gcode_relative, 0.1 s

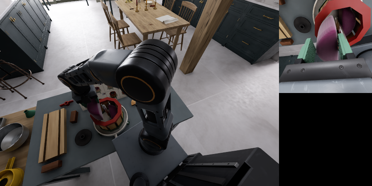R 377 190 1041, 0 0 -100, -16 -99 0, 54. Base. Camera 0 127 1522, 48 -31 -82, -55 -84 0

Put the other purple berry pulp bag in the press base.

G91 G1 X0.0 Y-2.8 Z-1.8 A-0.2 B0.0 C-0.2 S44.4
